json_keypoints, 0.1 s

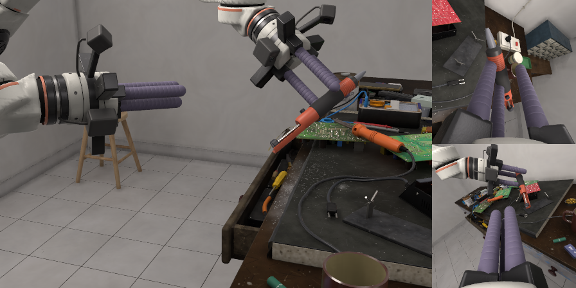R 650 -6 1177, 69 72 -6, 66 -60 45, 10. L 861 116 1163, 73 -45 -52, 7 -70 71, 37. Camera 928 -655 1347, -30 90 -33, 95 32 0
{"right": {"points": [566.3, -91.9, 1183.6, 639.8, 3.1, 1169.9, 659.4, -14.8, 1183.4]}, "left": {"points": [774.0, 170.7, 1224.6, 863.3, 96.4, 1183.0, 859.2, 136.4, 1142.2]}}

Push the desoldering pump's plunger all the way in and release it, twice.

{"right": {"points": [556.0, -144.7, 1183.5, 629.3, -49.5, 1169.5, 649.0, -67.4, 1183.0]}, "left": {"points": [789.2, 119.9, 1222.7, 879.5, 48.1, 1182.0, 883.4, 85.7, 1152.5]}}
